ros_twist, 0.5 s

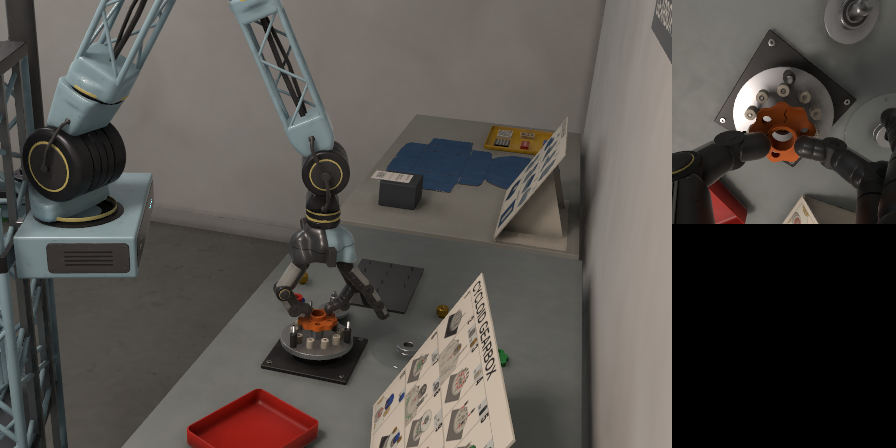R 497 -150 90, 0 0 -100, 98 18 0, 22, tips 0 -25 159, 30 105 171, 0 20 160, -30 112 167. Camera 334 -1448 792, 13 92 -37, 99 -12 5

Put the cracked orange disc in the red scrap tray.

twist: {linear: {x: -0.077, y: -0.154, z: 0.033}, angular: {x: 0.00, y: 0.01, z: 0.32}}
gripper: {position: 0.007}
thumb: {thumb_x: 0.000, thumb_y: 0.006, thumb_z: -0.005}
index: {index_x: 0.000, index_y: -0.008, index_z: 0.005}
middle: {middle_x: 0.000, middle_y: -0.008, middle_z: -0.008}
ring: {ring_x: 0.000, ring_y: -0.027, ring_z: 0.015}
